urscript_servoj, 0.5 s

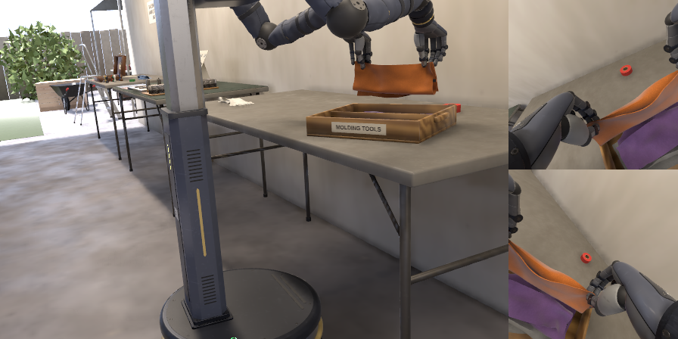R joints 26 30 -28 92 44 -60 -5, 589 -181 990, 6 7 -100, 86 51 8, 0, tips 16 42 122, 20 56 125, 4 56 124, -13 53 122, -27 55 109. L joints 32 4 -64 96 -12 -106 88, 486 -7 989, 9 1 -100, -86 -51 -9, 1, tips 15 -43 122, 21 -57 125, 4 -59 124, -13 -54 122, -28 -56 109. Torso joints 881. Base. Camera -380 -1416 1086, 30 92 -25, 94 -33 -8
servoj([0.4563, 0.5235, -0.4921, 1.6015, 0.7600, -1.0471, -0.0928]) # right
rq_move(255) # right
set_thumb([0.016, 0.042, 0.122]) # right
set_index([0.020, 0.056, 0.125]) # right
set_middle([0.004, 0.056, 0.124]) # right
set_ring([-0.013, 0.053, 0.122]) # right
set_little([-0.027, 0.055, 0.109]) # right
servoj([0.5632, 0.0707, -1.1219, 1.6816, -0.2120, -1.8579, 1.5324]) # left
rq_move(253) # left
set_thumb([0.015, -0.043, 0.122]) # left
set_index([0.021, -0.057, 0.125]) # left
set_middle([0.004, -0.059, 0.124]) # left
set_ring([-0.013, -0.054, 0.122]) # left
set_little([-0.028, -0.056, 0.109]) # left
set_torso([0.881])
set_base([0.000, 0.000, 0.0000])

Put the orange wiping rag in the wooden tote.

servoj([0.4421, 0.4831, -0.5155, 1.4660, 0.7617, -0.9329, -0.1704]) # right
set_thumb([0.017, 0.052, 0.118]) # right
set_index([0.020, 0.049, 0.122]) # right
set_middle([0.004, 0.055, 0.123]) # right
set_ring([-0.013, 0.054, 0.122]) # right
set_little([-0.027, 0.056, 0.109]) # right
servoj([0.5211, 0.0703, -1.1353, 1.5612, -0.2407, -1.7269, 1.5790]) # left
rq_move(255) # left
set_thumb([0.017, -0.052, 0.119]) # left
set_index([0.020, -0.049, 0.122]) # left
set_middle([0.004, -0.057, 0.123]) # left
set_base([0.000, 0.000, 0.0004])
